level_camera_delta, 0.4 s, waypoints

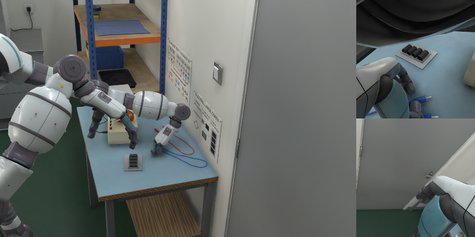R -181 672 1086, 0 100 0, 97 0 -24, 119, tips 21 -14 152, 30 130 154, 6 130 154. L -60 1172 1779, -23 94 24, 45 -12 89, 11, tips 25 -37 132, 26 -80 136, 9 -55 93. Base. Camera 1974, 2 48 88, 100 -4 0

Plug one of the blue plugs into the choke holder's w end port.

R501499501500500500500t500500500m500500500 L498505501498500501496t498497502i500505500m500500500 B500500500
